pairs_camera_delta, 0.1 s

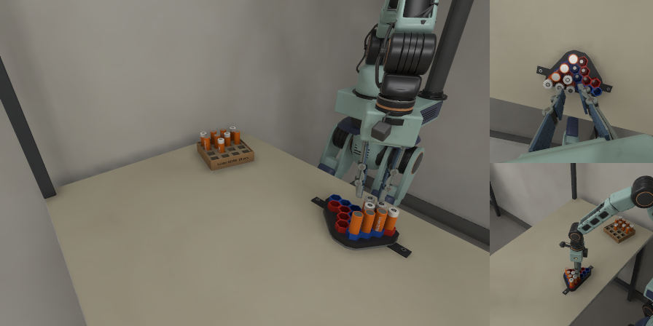R 277 57 621, 0 87 50, -94 -17 30, 32. Base. Camera 462, 0 -87 -50

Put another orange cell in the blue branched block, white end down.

position x=-8 y=-21 z=-1 rotation rx=-0.1 ry=+0.0 rz=+0.1 | base forward=+0 left=+0 turn_left=+0.0
